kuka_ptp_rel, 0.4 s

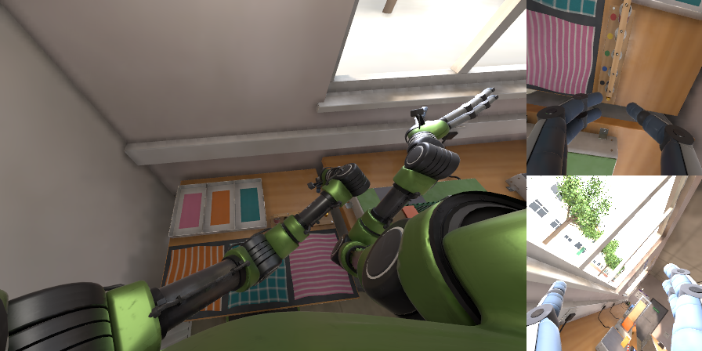R joints 47 13 137 14 -72 30, 466 -640 583, 50 -79 36, -68 -10 72, 126, tips 0 -75 146, 12 74 147, -12 74 147. L joints -65 38 76 -36 -94 -122, 409 -317 241, 0 0 -100, 100 4 0, 31, tips 0 25 145, 12 -24 146, -12 -24 146. Torso joints 698. Base. Head -10 55. Camera 110 -26 889, 56 -9 -82, -17 -98 -1

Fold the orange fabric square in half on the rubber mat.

R: PTP_REL {A1 0.75, A2 0.40, A3 -1.80, A4 0.89, A5 0.90, A6 -0.47}
L: PTP_REL {A1 -0.13, A2 1.34, A3 -2.94, A4 -0.06, A5 0.87, A6 0.76}
L: GRIP(31.3)
SET_base({forward -70.7, left 75.7, turn_left 11.78})
